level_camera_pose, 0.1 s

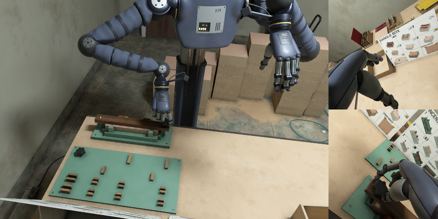R 29 796 861, 0 100 -1, 5 -1 -100, 11, tips -5 28 125, 35 65 125, 6 44 71, -10 40 64, -21 40 57. L 338 439 684, 0 100 0, -14 0 99, 96, tips 15 12 123, 21 -106 124, 4 -106 125, -13 -107 122, -28 -104 102. Base. Camera 902, 2 65 76, 100 -3 0
R507699465500600499505499400011t500500500i500500500m500500500r500500500l500500500 L584610421500600500486500599096t500500500i500500500m500500500r500500500l500500500 B500500500

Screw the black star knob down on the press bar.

R507699465500600499505499400000t509508501i493491498
